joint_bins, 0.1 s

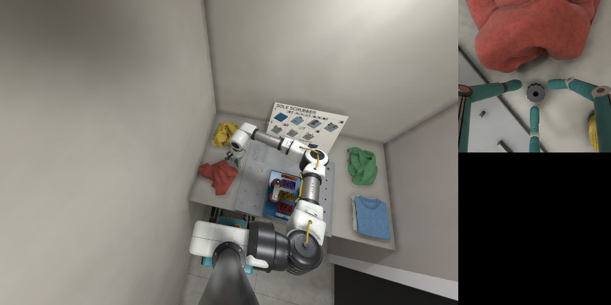R joints 72 20 -93 86 -108 79 -131, 472 30 807, 0 0 -100, 94 34 0, 46, tips 0 -30 199, 25 14 199, -25 15 199. Torso joints 411. Base. Camera 46 5 1912, 40 7 -92, 16 -99 0

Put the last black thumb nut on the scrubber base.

127 128 127 127 127 127 127 67 128 128 128 128 128 128 128 128 128 128 128 128 128
